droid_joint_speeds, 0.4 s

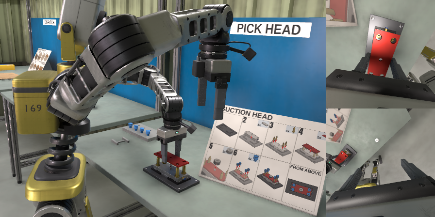R joints 147 55 -123 104 -58 99 -138, 381 -280 376, 0 0 -100, 0 -100 0, 110. L joints 84 26 -100 109 -99 80 -156, 371 57 87, 0 0 -100, -87 -50 0, 56. Torso joints 478. Base. Camera 133 -929 563, 19 94 -27, 98 -19 3

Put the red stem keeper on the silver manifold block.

[0.00, 0.00, 0.00, 0.00, 0.00, 0.00, 0.00, 0.00, -0.04, -0.01, -0.03, -0.03, -0.04, -0.03, -0.01, 0.59, 0.000, 0.000, 0.000, 0.000]
